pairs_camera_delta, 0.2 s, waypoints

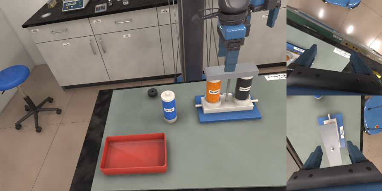R 252 -108 625, 16 72 67, 4 -69 73, 70. L 424 -255 768, 17 73 67, 96 -28 7, 94. Camera 594, -17 -73 -67

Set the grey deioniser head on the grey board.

R: position x=+14 y=+16 z=+5 rotation rx=-0.6 ry=+0.6 rz=+0.1 | L: position x=+0 y=+0 z=+0
